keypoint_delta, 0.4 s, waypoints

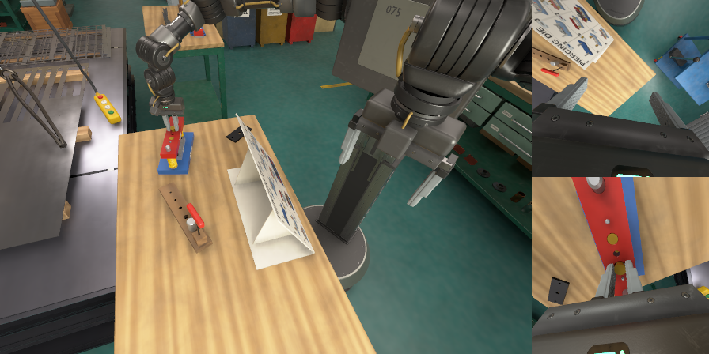R -317 665 809, 0 100 0, -100 0 -7, 19. L 196 299 272, 0 100 0, 74 0 -67, 110. Base. Camera 1635, 5 76 65, 100 -6 0

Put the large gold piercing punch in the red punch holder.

R500500500519500501481500499 L500500500 B500500500
